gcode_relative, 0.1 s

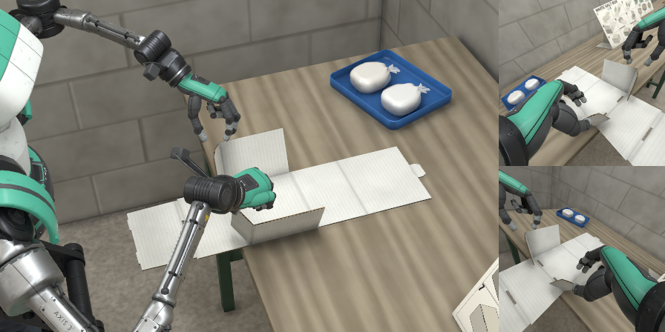R 487 -111 147, 1 35 -94, 91 39 15, 30, tips 15 24 124, 24 69 126, 7 69 125, -10 41 66, -21 39 60. L 481 109 146, -1 -37 -93, -93 35 -13, 34, tips 15 -23 124, 23 -71 125, 6 -71 125, -10 -41 66, -21 -40 59. Base. Camera 239 -1237 1253, 17 73 -66, 96 -27 -5

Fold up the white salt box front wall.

T1 G91 G1 X8.4 Y3.3 Z4.1 A-3.0 B-2.8 C4.5 S31.6
T1 M100 (thumb) -0.2 -1.9 0.0
T1 M100 (index) 0.0 0.9 0.0
T1 M100 (middle) 0.0 1.5 0.0
T2 G91 G1 X0.3 Y9.0 Z1.8 A0.0 B-0.4 C0.0 S45.5
T2 M100 (middle) 0.0 -1.0 0.0
